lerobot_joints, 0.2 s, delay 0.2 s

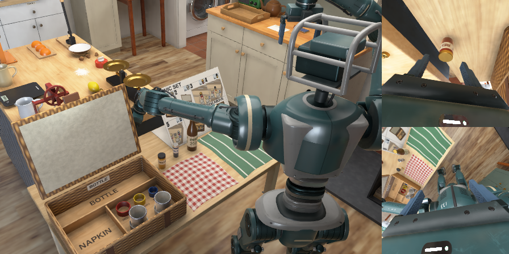R joints 143 6 -81 71 -40 116 -99, 288 14 636, 0 0 -100, 0 -100 0, 110. L joints 92 68 -124 62 78 -62 -84, 440 665 126, -1 42 -91, -100 -4 0, 76. Torso joints 456. Base. Camera -849 414 1102, 80 -2 -60, -2 -100 1
{"right_j1.pos": 142.9, "right_j2.pos": 6.5, "right_j3.pos": -80.8, "right_j4.pos": 71.1, "right_j5.pos": -40.2, "right_j6.pos": 115.6, "right_j7.pos": -98.8, "right_grip.pos": 100, "left_j1.pos": 92.3, "left_j2.pos": 68.2, "left_j3.pos": -123.6, "left_j4.pos": 62.3, "left_j5.pos": 78.3, "left_j6.pos": -62.3, "left_j7.pos": -84.4, "left_grip.pos": 69, "t1.pos": 456.0, "forward.pos": 0.0, "left.pos": 0.0, "turn_left.pos": 0.0}

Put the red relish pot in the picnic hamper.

{"right_j1.pos": 142.9, "right_j2.pos": 6.3, "right_j3.pos": -80.9, "right_j4.pos": 70.9, "right_j5.pos": -40.2, "right_j6.pos": 115.6, "right_j7.pos": -98.9, "right_grip.pos": 100, "left_j1.pos": 88.9, "left_j2.pos": 66.6, "left_j3.pos": -123.1, "left_j4.pos": 58.4, "left_j5.pos": 80.2, "left_j6.pos": -59.4, "left_j7.pos": -85.7, "left_grip.pos": 69, "t1.pos": 455.9, "forward.pos": 0.0, "left.pos": 0.0, "turn_left.pos": 0.0}
